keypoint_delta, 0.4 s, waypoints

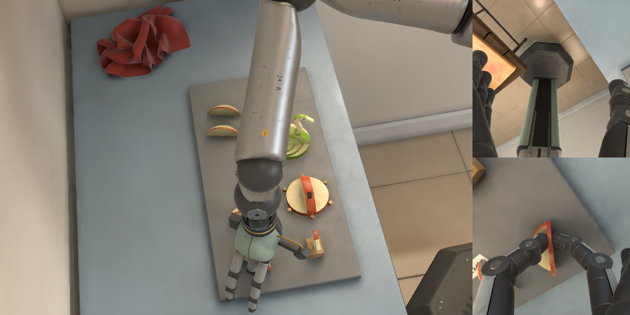R -46 1229 566, -2 100 -4, -45 -4 -89, 0, tips 0 -10 145, 23 87 140, 0 7 147, -23 87 140. L 308 937 271, 0 100 0, -82 0 57, 126, tips 0 76 145, 23 -74 147, 0 -74 147, -23 -74 147. Base. Camera 1270, -6 84 54, 100 8 0

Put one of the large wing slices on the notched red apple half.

R501484500t500504498i500497502m500492496r500497502 L500500500 B500500500
